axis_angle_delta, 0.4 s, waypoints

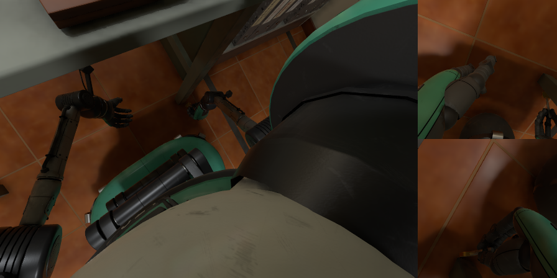R 295 -348 96, 57 0 -82, -80 24 -55, 0, tips 15 41 124, 22 53 126, 4 54 125, -12 48 122, -28 50 109. L 386 -91 253, -49 -76 -42, -23 -36 91, 0, tips 65 -96 79, 23 -80 105, 5 -84 111, -13 -79 106, -32 -69 91. Base. Head -40 62. Camera 245 -42 950, -14 -30 -94, -55 -77 33

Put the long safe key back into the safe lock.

right position: -0.3 0.1 1.2; rotation: -0.18 0.16 0.97 4.9; thumb: 0.2 1.0 -0.3; index: -0.1 -0.6 -0.2; middle: 0.0 -0.3 -0.1; ring: 0.0 0.0 0.0; little: 0.0 0.0 0.0
left position: 0.0 0.0 0.0; index: 0.0 0.0 0.0; middle: 0.0 0.0 0.0; ring: 0.0 0.0 0.0; little: 0.0 0.0 0.1
base: 0.0 0.0 0.0
head: -0.1 0.0
